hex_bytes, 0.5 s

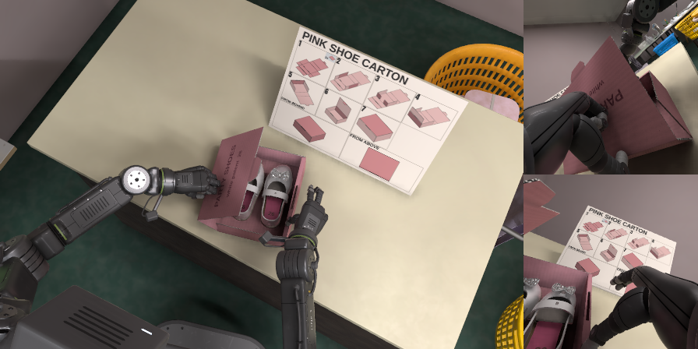R 96 1183 371, -12 86 49, 57 -35 75, 81, tips 16 -11 102, 20 89 104, 5 90 106, -8 34 56, -18 33 50. L -115 1202 412, 50 87 6, -86 50 -10, 18, tips 13 -6 95, 17 -35 54, 5 -37 62, -8 -34 56, -18 -33 50. Base. Camera 1281, 0 93 36, 100 0 0

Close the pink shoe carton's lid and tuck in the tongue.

7F27FC7F87F47F281F00F8008008008008008008008008008008008008008008007B89BF92DB3E8077FFCBE800800800800800800800800800800800800800800800800800800
